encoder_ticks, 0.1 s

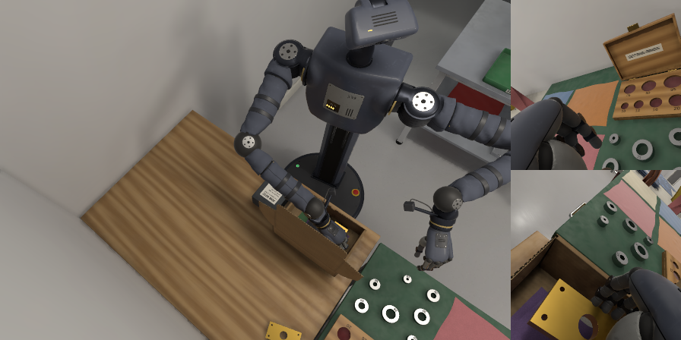R joints 74 2 -107 79 77 -33 -2, 450 170 89, 1 0 -100, 13 99 0, 52, tips 15 13 124, 21 80 126, 4 80 125, -13 79 121, -28 88 110. L joints 73 96 -78 131 45 -62 75, 459 422 302, 19 -1 -98, -89 -41 -17, 13, tips 15 -27 124, 15 -67 126, 6 -43 74, -10 -40 66, -22 -39 59. Torso joints 811. Base. Camera 866 133 1386, -37 -25 -89, -49 87 -5
2891,2075,827,2948,2928,1675,2030,52,15,13,124,21,80,126,4,80,125,-13,79,121,-28,88,110,2877,3138,1166,3539,2561,1347,2897,13,15,-27,124,15,-67,126,6,-43,74,-10,-40,66,-22,-39,59,811,0,0,2048

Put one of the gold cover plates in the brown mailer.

2865,2060,802,2905,2930,1711,2007,38,16,45,117,20,62,123,4,70,123,-12,75,121,-28,89,110,2877,3139,1167,3539,2563,1348,2896,13,15,-27,125,15,-66,126,6,-43,74,-10,-40,66,-22,-39,59,810,0,0,2048
